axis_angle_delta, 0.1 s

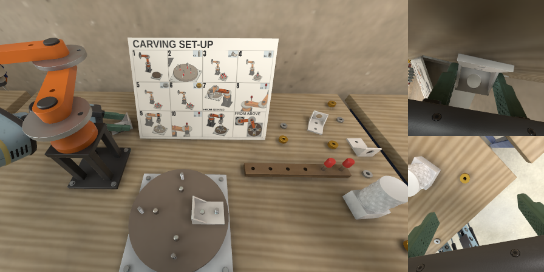R 252 -482 204, -1 0 -100, -58 -82 1, 110. L 651 279 18, 37 -78 -50, 90 43 0, 48. Base. Head 0 50. Camera 209 0 470, 64 0 -77, 0 -100 0

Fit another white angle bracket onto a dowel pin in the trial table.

right position: 0.0 0.0 0.0
left position: -0.4 1.2 0.4; rotation: -0.72 -0.69 -0.01 0.4; gripper: 3.8
base: 0.0 0.0 0.0
head: 0.1 0.0
